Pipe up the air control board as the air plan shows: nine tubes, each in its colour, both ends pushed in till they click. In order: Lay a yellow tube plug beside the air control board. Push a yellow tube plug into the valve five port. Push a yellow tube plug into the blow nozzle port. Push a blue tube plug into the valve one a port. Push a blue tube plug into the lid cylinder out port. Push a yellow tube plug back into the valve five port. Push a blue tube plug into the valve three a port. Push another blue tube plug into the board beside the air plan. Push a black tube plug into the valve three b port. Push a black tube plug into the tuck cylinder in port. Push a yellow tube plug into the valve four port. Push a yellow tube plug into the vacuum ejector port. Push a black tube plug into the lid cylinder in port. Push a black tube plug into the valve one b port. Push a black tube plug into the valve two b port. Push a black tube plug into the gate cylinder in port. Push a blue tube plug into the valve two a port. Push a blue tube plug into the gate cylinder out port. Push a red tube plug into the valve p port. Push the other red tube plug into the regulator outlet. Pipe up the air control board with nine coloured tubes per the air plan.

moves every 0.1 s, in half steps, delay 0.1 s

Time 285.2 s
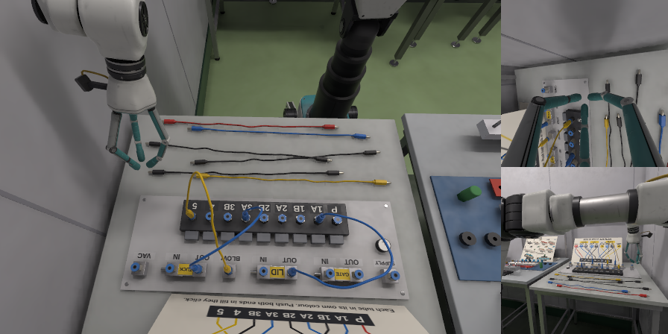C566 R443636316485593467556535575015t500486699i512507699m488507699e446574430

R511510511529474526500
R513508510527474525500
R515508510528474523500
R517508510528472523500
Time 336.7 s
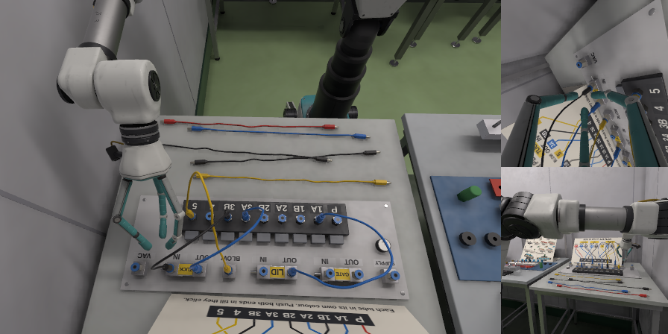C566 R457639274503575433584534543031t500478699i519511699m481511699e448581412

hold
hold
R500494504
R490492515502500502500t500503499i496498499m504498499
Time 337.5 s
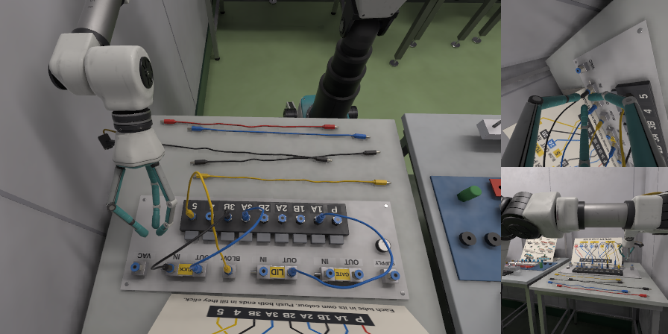C566 R453636281503576435582535545020t500483698i514508698m486508698e447578417

R476486586518484516500t500503499i496498499m505498499
R490492585522480521500t500496501i505503502m495503502
R497492582525476525500t500498501
R501494577527476525500
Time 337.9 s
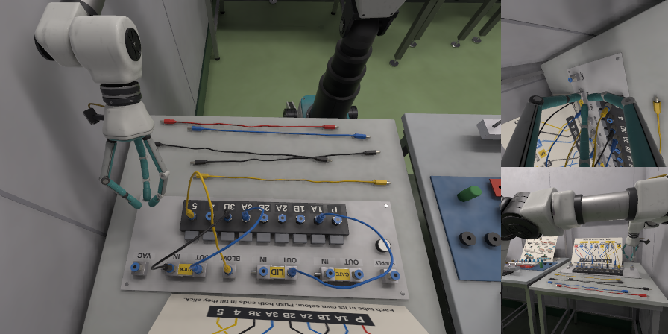C566 R448635297500583445572538558020t500483699i514508699m486508699e446570427

R504494571529474526500
R505494559529474526500
R506494549529474528500
R512496540529474528500
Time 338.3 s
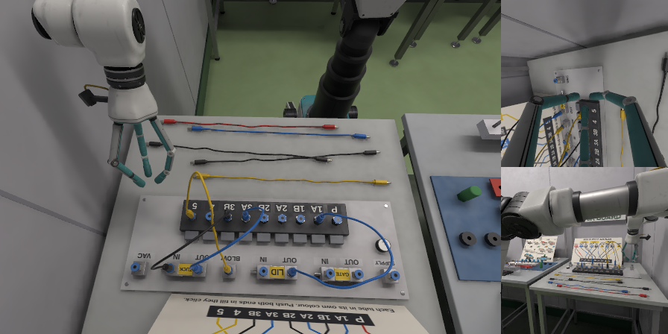C566 R448635308494591458556538574022t500482700i515509699m485509699e446568429

R518498536529476528500
R524502533529476528500
R531504532529476528500
R537508528529474528500
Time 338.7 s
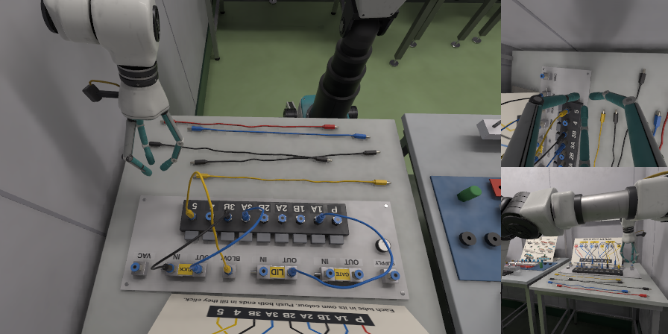C566 R450636314486594470541533585022t500482700i515509699m485509699e446570425

R541510525527476527500
R544512523527476527500
R548512522527476527500
R550512518529474526500
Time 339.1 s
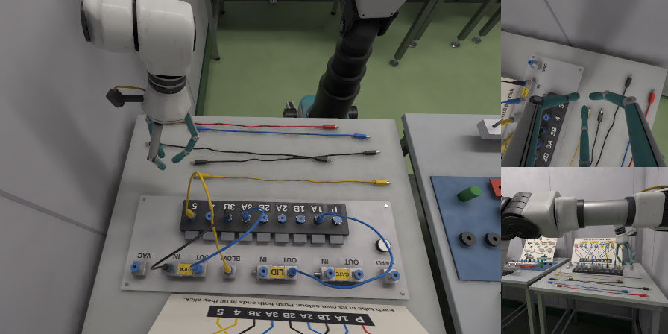C566 R456638318474595482524524594022t500482700i515509699m485509699e447575418

R551512514529474528500
R549514508529476528500
R550514504527476527500t500501500i499499501m501500501
R554518500527476527500t500505499i496497499m505497499e527540425
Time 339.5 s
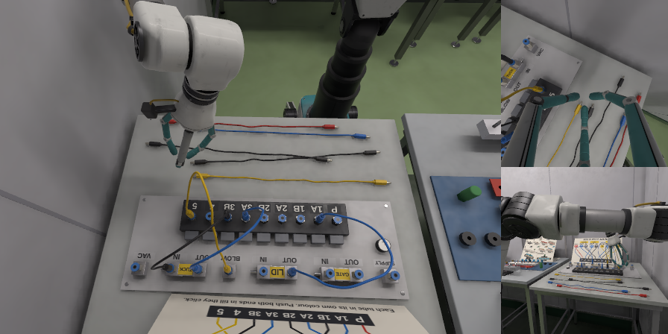C566 R463640321461592493506511599022t500482700i515509699m485509699e449583408

R561518499527476527500t500502500i499499500m501499500e531532421
R567520496527476525500e532508417
R567518494527476525500i500500501m499500501e532478415
R563522493527476525500e534454415
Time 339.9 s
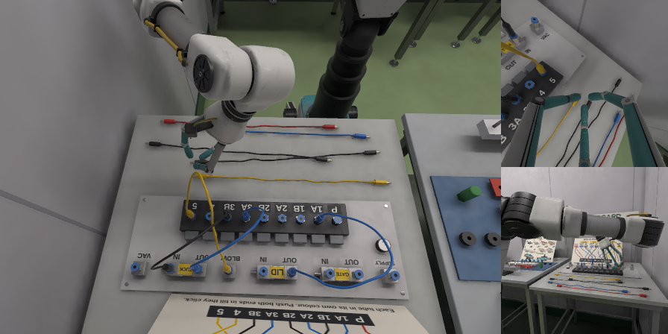C566 R473644321447585501490493599018t500485700i514508699m486508700e455587391

R559524495527476527500t500501500m501499500e540446414
R551532498527476527500i499500500m501500500e543454420
R538538498527476527500e545466427
R518548502524478523500m501500500e536478446
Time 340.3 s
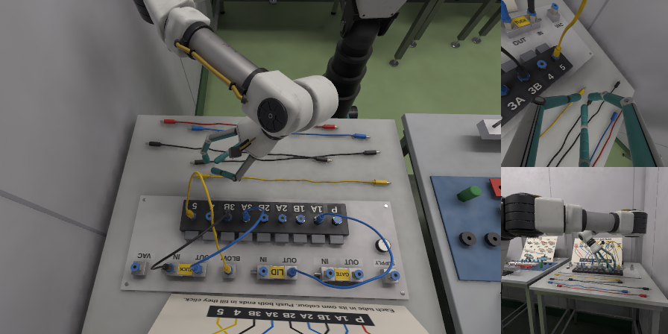C566 R481648320435576505480477595016t500486700i513507700m487507700e461581379

R500556504520482518500e526488463
R485556504513488512500e517492478
R481550504509492507500e510492485
R486532502506494505500e505492493
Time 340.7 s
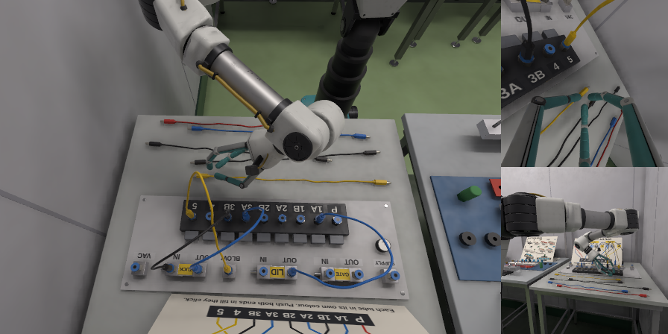C566 R480658320427568506474464590016t500486700i512507700m488507700e467577370

R494516503
hold
hold
hold
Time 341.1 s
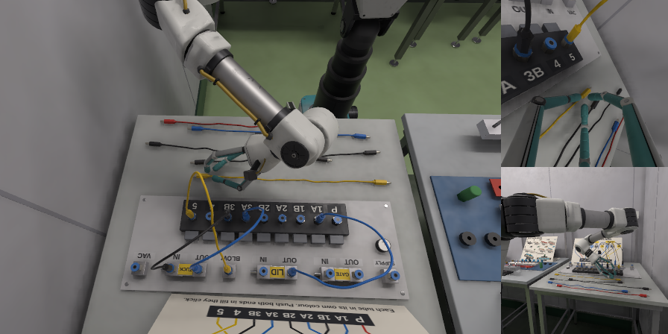C566 R478660320426567505473462589016t500486700i512507700m488507700e468577370

hold
hold
R502498502
R500504500
R500508500498502500500
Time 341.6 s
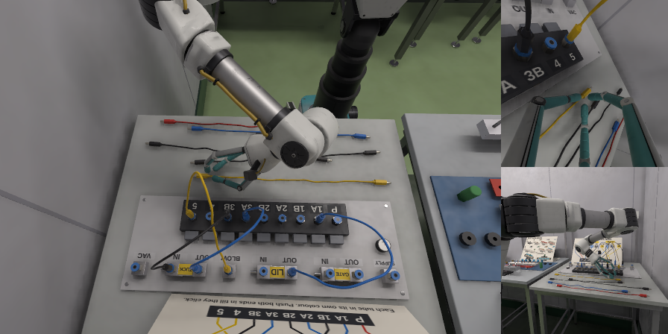C566 R478661320426567505473463589016t500486700i512507700m488507700e467577370

R500510498
R500510500
R498510500500500498500
R498510502
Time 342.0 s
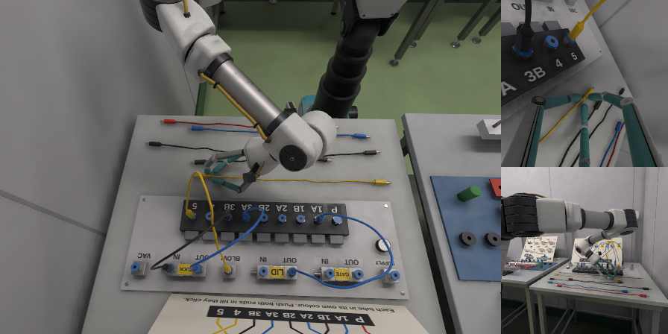C566 R478663320426567506473463589016t500486700i512507700m488507700e468578369

R500506502
R502504500
R502502500
R502502500
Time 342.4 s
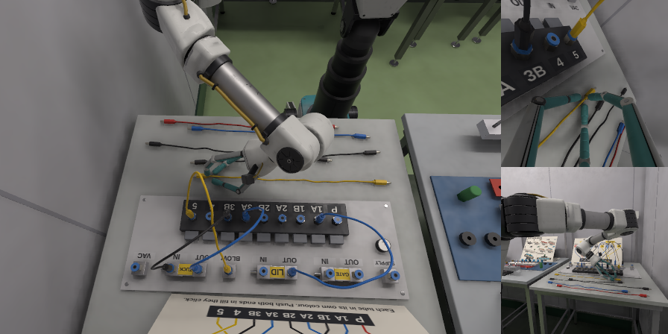C566 R478664319427568506473463589016t500486700i512507700m488507700e468578370

R502502502
R502504502
R502496502
hold
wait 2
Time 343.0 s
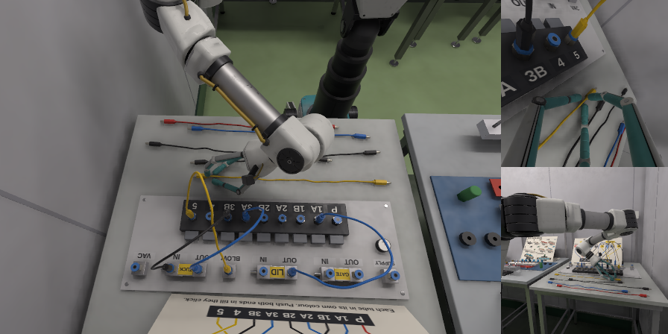C566 R478664319427568506473463589015t500487699i512507700m488507700e468578369

hold
R502498502
Rt500504500i496497500m504497500
R502502502t500505500i495497500m505497500
R502504502t500505500i495497500m505497500
R502504502t500505500i495497500m505497500
